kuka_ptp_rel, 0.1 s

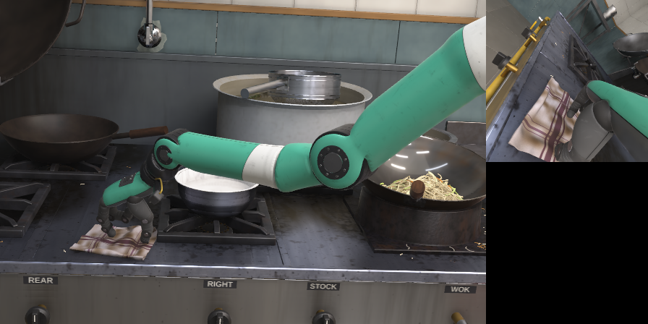R joints -9 38 49 -6 -45 -21, 863 104 824, 16 -30 -94, 90 44 2, 38, tips 21 18 153, 22 98 154, 9 54 93. Camera -270 1067 1442, 62 -73 -29, -75 -66 6

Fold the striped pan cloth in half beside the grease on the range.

PTP_REL {A1 0.15, A2 0.53, A3 -1.25, A4 0.76, A5 0.73, A6 -1.16}
GRIP(41.0)
SET_thumb({thumb_x -0.1, thumb_y -1.3, thumb_z 0.0})
SET_index({index_x 0.0, index_y 1.2, index_z 0.0})
